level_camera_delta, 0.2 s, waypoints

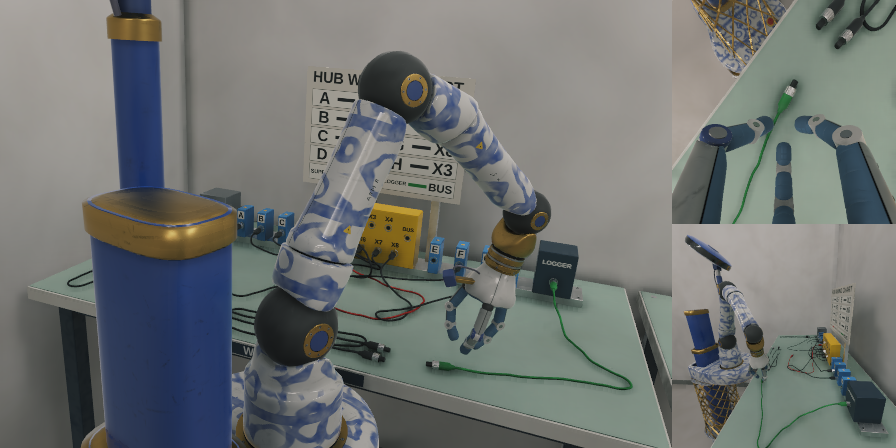R 257 484 877, -26 97 4, 19 0 98, 28, tips 0 -22 146, 19 11 147, -19 11 147. Base. Camera 545, 2 31 95, 100 -6 0

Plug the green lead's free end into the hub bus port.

R487517502500502500501t500499500i500500500m500500500 B500500500
